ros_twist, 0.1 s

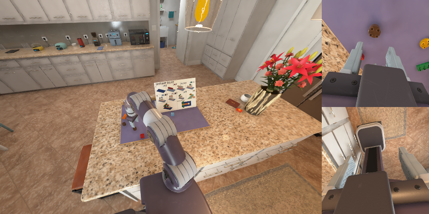R 329 -114 1221, 0 0 -100, 0 -100 0, 94. L -119 652 1022, 1 0 -100, 57 82 0, 51. Base. Head 76 45. Camera -42 82 1743, 17 69 -70, 97 -24 0

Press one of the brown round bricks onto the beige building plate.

right_twist: {linear: {x: -0.005, y: 0.002, z: 0.002}, angular: {x: 0.00, y: 0.00, z: 0.00}}
right_gripper: {position: 0.094}
left_twist: {linear: {x: -0.031, y: 0.010, z: -0.065}, angular: {x: -0.04, y: 0.01, z: -0.10}}
left_gripper: {position: 0.055}
cmd_vel: {linear: {x: 0.000, y: 0.000}, angular: {z: 0.00}}
head: {pan: 0.00, tilt: 0.00}
